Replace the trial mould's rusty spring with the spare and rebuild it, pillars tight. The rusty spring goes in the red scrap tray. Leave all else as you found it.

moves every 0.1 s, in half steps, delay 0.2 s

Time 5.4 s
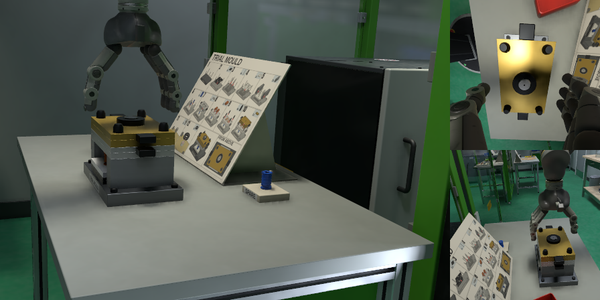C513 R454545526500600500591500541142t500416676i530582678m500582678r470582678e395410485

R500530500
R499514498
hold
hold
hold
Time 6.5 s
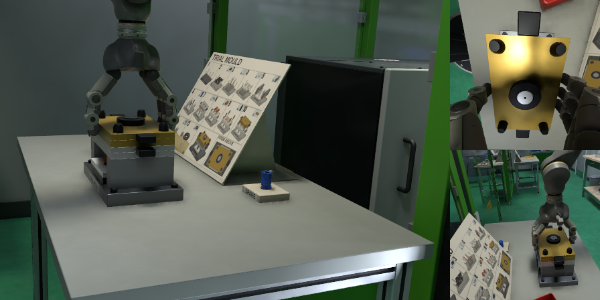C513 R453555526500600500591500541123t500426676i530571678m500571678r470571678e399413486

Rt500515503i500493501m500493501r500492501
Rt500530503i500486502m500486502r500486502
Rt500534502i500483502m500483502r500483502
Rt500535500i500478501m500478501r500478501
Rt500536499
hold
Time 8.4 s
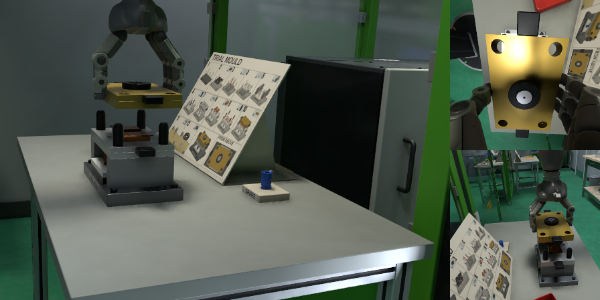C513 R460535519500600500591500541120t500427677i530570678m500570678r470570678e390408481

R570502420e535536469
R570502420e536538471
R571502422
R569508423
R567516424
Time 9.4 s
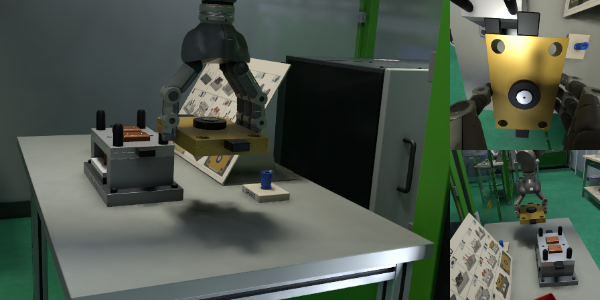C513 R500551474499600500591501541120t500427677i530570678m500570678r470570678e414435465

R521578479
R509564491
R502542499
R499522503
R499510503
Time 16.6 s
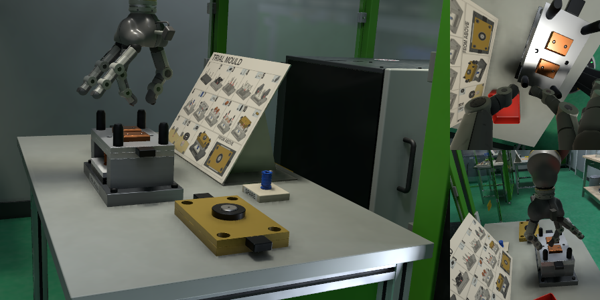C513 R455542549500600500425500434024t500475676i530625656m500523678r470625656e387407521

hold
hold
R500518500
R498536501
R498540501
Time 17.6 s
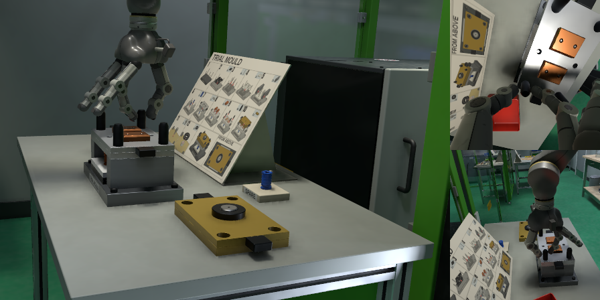C513 R455551549500600500425500434024t500475676i530625656m500523678r470625656e391411523

hold
Rt500504500m500495500
Rt500505500
R500500500500498500500t500505500m500494500
R500500500500496500500t500505500m500499500
R500500500500484500500t500505499i500499501m500491497r500499501
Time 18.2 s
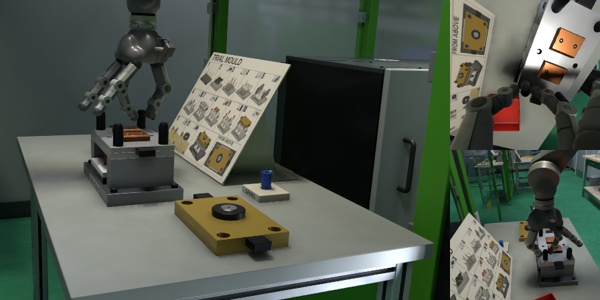C513 R455551549500600500425500434018t500478676i530625656m500520679r470625656e391411523

R500500500500464500500t500516493i500494505m500473487r500494505
R500500500500432500500t500526487i500493506m500458476r500493506
R500500500500404500500t500530484i500493506m500454472r500493506e516502466
R500498500500392500500i500492506r500492506
R500498500501390502500i500492506r500492506
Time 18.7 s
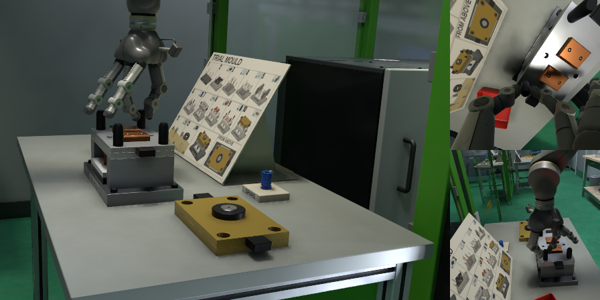C513 R455551549500600500467500406013t500481675i530619662m500518678r470619662e393411519

R500498500501390502500i500492506r500492506
R502498499500390500500i500492505r500492505
R502498499502390499500i500492505r500492505e515504464
R502498499502390499500i500493504r500493504
R502498499501390502500i500493504r500493504
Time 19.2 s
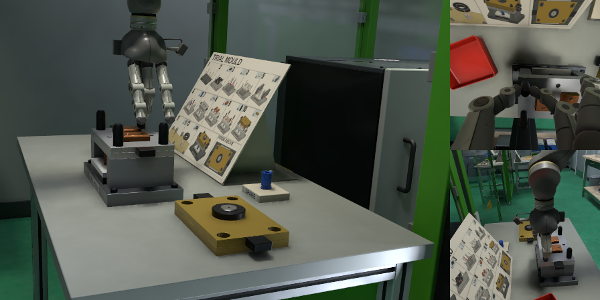C513 R455551549500600500567500426013t500481675i530607671m500517678r470606671e397412510

R502498499500390500500
R502498499500390500500i500495502r500495502e515510462
R502498499500390500500
R502498499501392502500i500497501r500497501
R503498501501394502500i500496502r500496501
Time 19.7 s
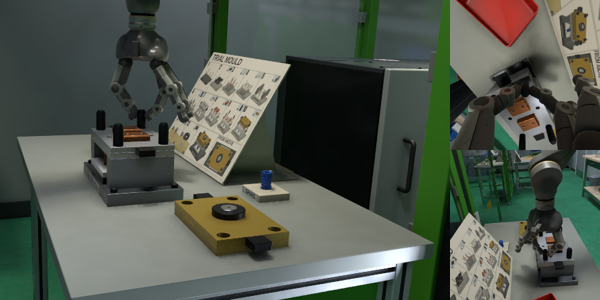C513 R455551549500600500599500512013t500481675i530599675m500517678r470599675e401414501

R503498501500396500500
R503498501500396500500
R503498501500396500500e516516466
R503498501500396500500
R503498501500396500500
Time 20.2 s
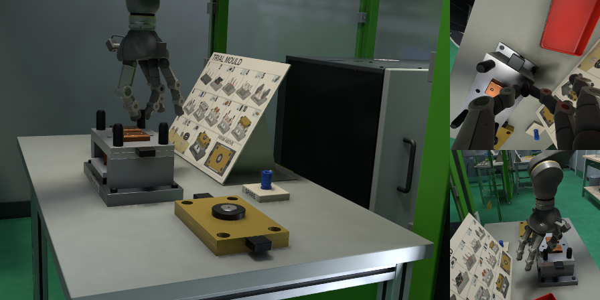C513 R455551549500600500541500591013t500481675i530594677m500517678r470594676e405417493

R503498501500398500500
R501498502500400500500e518522467
R501498502500400500500
R501498502500400500500e515522473
R501498502499400498500
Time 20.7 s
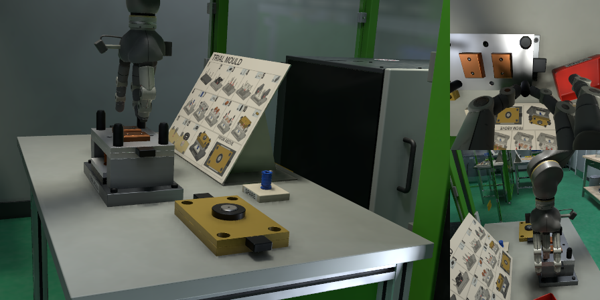C513 R455551549500600501446500584013t500481675i530594677m500517678r470594676e409422484

R501498502499410498500
R501498502500448500500
R501498502500484500500
hold
hold
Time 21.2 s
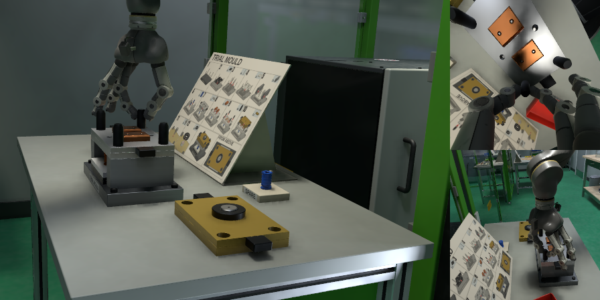C513 R455551549500600500404500527013t500482675i530594677m500517678r470594676e411426480

Rt500521490m500466483
R501498502500504500500t500506498m500489497
R501498502500518500500t500499500m500501500
R501498502500536500500t500498500m500502500
R499500503498566501500t500497499m500502499e479466548
R498500501498594501500e463448578
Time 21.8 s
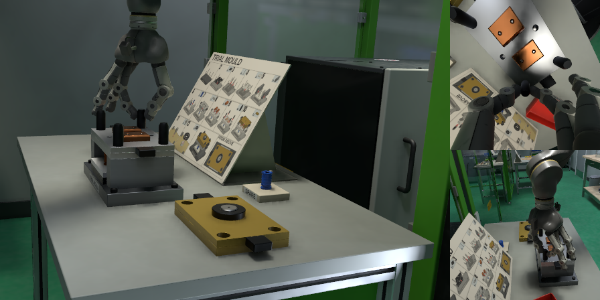C513 R455550549500600500407500536017t500480676i530594677m500520679r470594676e410425481

R499498503499604498500t500498500i500504498m500501500r500504498
R499498498499606498500m500501500
R500500496500606500500
R500500500500606500500i500506497r500506497
R499500503500606500500i500514492r500512494
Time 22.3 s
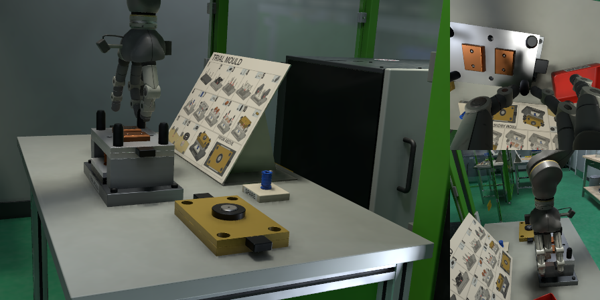C513 R455550549500600500471500596021t500477675i530597675m500521678r470597674e404416496

R500498500500604500500t500499500i500516490r500519489
R499500498500606500500i500515490r500516490
R500500500500608500500i500511492r500511493
R498500501500610500500i500509493r500508494
R500500500500610500500i500507495r500505496
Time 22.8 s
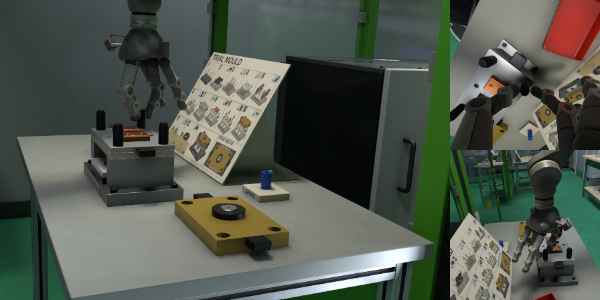C513 R455550549500600500575500566022t500476675i530617663m500522678r470618662e400413505

R500500500500608500500i500505496r500503497e489494525
R500498500500610500500r500504496
R499500498500610500500i500501499
R498500501499610498500
R498500501499608498500r500505496
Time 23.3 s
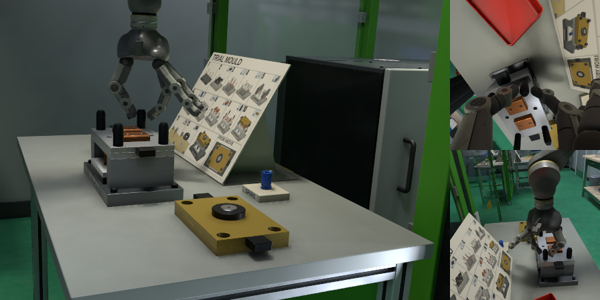C513 R455550549499600500594501466023t500476675i530624658m500522678r470621661e396411513

R500500500500610500500
R500500500500610500500e489500525
R500500500500610500500r500501499
R500498500500610500500
R500498500500610500500
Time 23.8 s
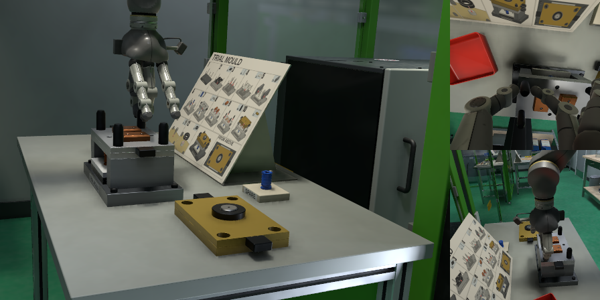C513 R455550549500600500526500403023t500476675i530624657m500522678r470625657e392411521

R500500500499610498500
R500502500497608499500
R500500500500580500500
R500500500500534500500
R501500497
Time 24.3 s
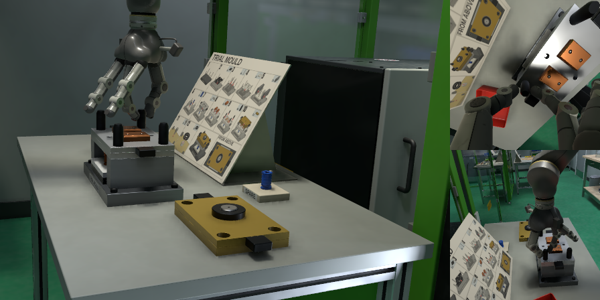C513 R455550549500600500427500432023t500476675i530624657m500522678r470625657e388411531

hold
hold
Rt500504500m500496500
hold
Rm500496500
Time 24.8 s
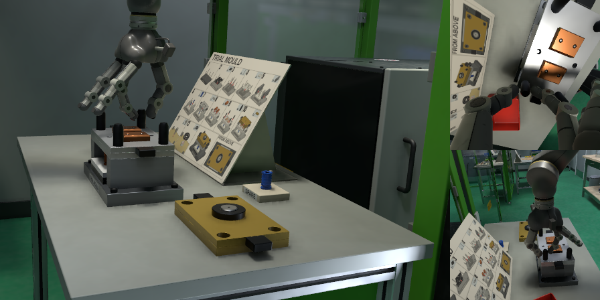C513 R455550549500600500425500434021t500476675i530624657m500521678r470625657e388411531

R500500500500498500500t500504501m500501500
R500500500500488500500t500503499i500499501m500493498r500499501
R500500500500474500500t500509496i500494505m500482493r500495504e507498487
R500500500500446500500t500516493i500493506m500472488r500493506
R500500500500414500500t500517493i500492506m500472487r500493506
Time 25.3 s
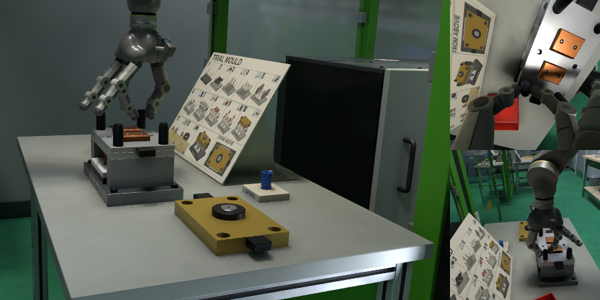C513 R455550549500600500432500427015t500480675i530623659m500518678r470623658e388411530

R501498502500396500500t500518493i500492506m500472487r500492506
R501498502500390500500i500492506r500492506
R500498500500390500500i500492505r500492506
R500498500503390501500i500492505r500492505e517498461
R500498500501390502500i500492505r500492505
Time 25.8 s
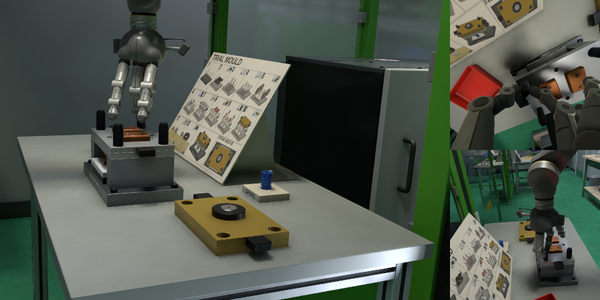C513 R455550549500600499521499402013t500481675i530610668m500517678r470612667e392411522

R500498500500390500500i500492505
R500498500500390500500i500492505r500494503
R500498500500390500500e515504462
R502498499501390502500i500497501r500495502
R502498499501390502500i500499500r500495502
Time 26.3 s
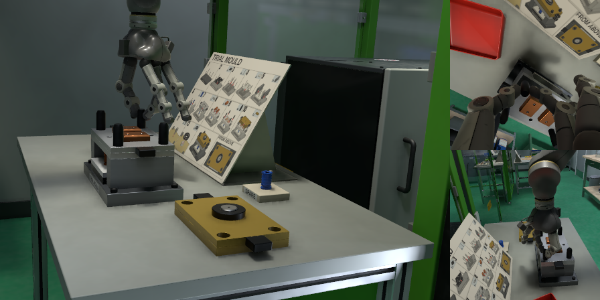C513 R455550549500600499592500462013t500481675i530600675m500517678r470602673e396411513

R502498499500390500500
R502498499500390500500t500518492i500498501r500496502
R502498499501390502500
R502498499501390502500
R502498499500392500500
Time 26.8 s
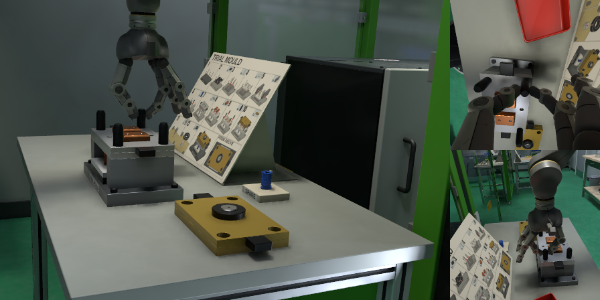C513 R455550549500600500578500563013t500480675i530597676m500517678r470596676e400413504

R502498499500394500500
R502498499500396500500e516514463
R503498501500396500500
R503498501500396500500
R503498501500394500500
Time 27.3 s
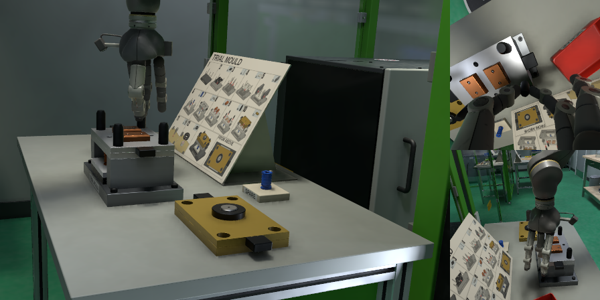C513 R455550549500600500485500599013t500480675i530596676m500517678r470595676e404416495

R503498501500396500500
R503498501500398500500
R503498501500410500500
R501498502500448500500
R501498502500484500500
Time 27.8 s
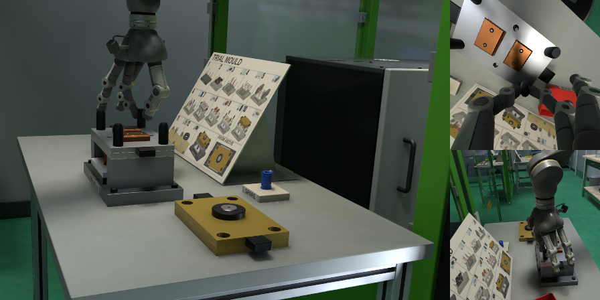C513 R455550549500600500409500541013t500481675i530596676m500517678r470594676e407420488

hold
hold
Rt500512495m500480492
R501498502500506500500t500504499m500494498
R501498502500518500500t500499500m500501500
R501500502500536500500t500498500m500502500
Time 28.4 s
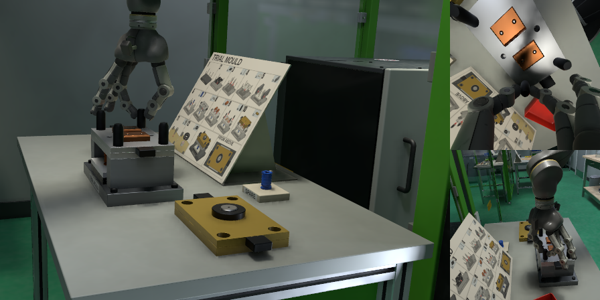C513 R455550549500600500404500528014t500480675i530596676m500518678r470594676e407420487

R501500502500568500500t500497500m500502500e494492515
R500500500500594500500
R497500499500604500500m500500499
R498500501500606500500
R498500501500606500500i500504498m500501500r500504498
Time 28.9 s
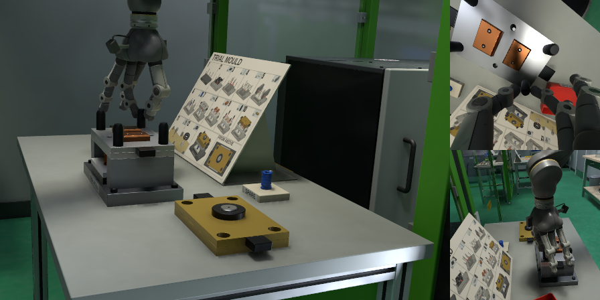C513 R456550549500600500435500576021t500478676i530596676m500521678r470594676e405417492

R500500500498604501500t500499500i500516491r500516491
R499500498500604500500e489492525
R500500500500604500500i500514491r500515491
R500500500500606500500i500509494r500510493
R501498502500608500500t500499500i500510493r500510493
